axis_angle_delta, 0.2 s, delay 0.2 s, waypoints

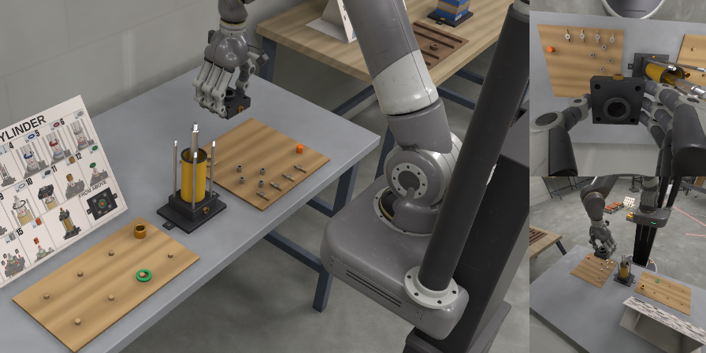R 615 -105 255, 0 1 -100, 0 100 1, 77, tips 0 -53 176, 30 48 178, 0 48 178, -30 48 178. Base. Camera -253 967 1101, 44 -65 -62, -78 -62 10

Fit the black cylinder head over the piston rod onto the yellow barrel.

position: -1.5 7.5 6.6; rotation: 0.68 0.74 0.02 0.2; gripper: 6.3; thumb: 0.0 3.3 -0.7; index: 0.0 -2.1 -0.3; middle: 0.0 -2.0 -0.3; ring: 0.0 -2.0 -0.3
base: 0.0 0.0 0.0
